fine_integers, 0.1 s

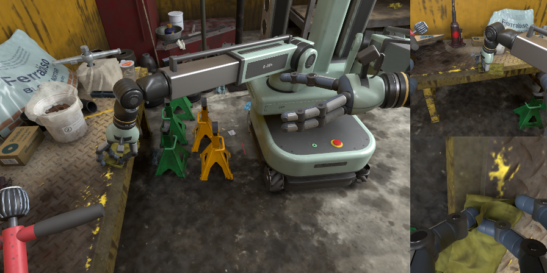R 386 -798 464, 4 -35 -94, 11 -93 35, 16, tips 0 -9 145, 12 45 147, -12 4 144. L 540 -370 759, -27 -95 -18, -96 28 0, 126, tips 0 75 145, 12 -74 147, -12 -74 147. Camera 916 -546 1024, -73 3 -68, 8 100 -4
38560,-79764,46430,27762,1658,291,1631,0,-850,14542,1151,4549,14717,-1152,433,14374,54040,-36969,75940,11085,-14747,9275,12610,0,7511,14546,1151,-7407,14654,-1152,-7408,14654

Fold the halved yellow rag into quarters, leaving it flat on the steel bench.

38426,-79663,46384,27646,3231,580,1416,0,-742,14504,1151,4581,14718,-1151,320,14377,54037,-36965,75940,11086,-14750,9275,12610,0,7516,14544,1151,-7410,14652,-1152,-7409,14652
